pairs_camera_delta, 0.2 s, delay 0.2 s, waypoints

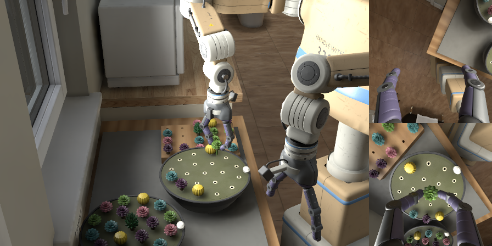R 95 60 1432, 2 85 53, 75 34 -57, 26, tips 0 -22 145, 0 21 146. L 221 180 1000, 2 85 53, -47 -46 76, 126, tips 0 75 146, 0 -74 147. Base. Camera 982, -2 -85 -53

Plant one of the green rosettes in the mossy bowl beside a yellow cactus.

R: position x=-3 y=+26 z=-42 rotation rx=-0.6 ry=+0.3 rz=+0.5 grip=-15 thumb thumb_x=+0 thumb_y=+25 thumb_z=-11 index index_x=+0 index_y=-36 index_z=-18 | L: position x=+0 y=+0 z=+0 rotation rx=+0.0 ry=+0.0 rz=+0.1 | base forward=+0 left=+0 turn_left=+0.0
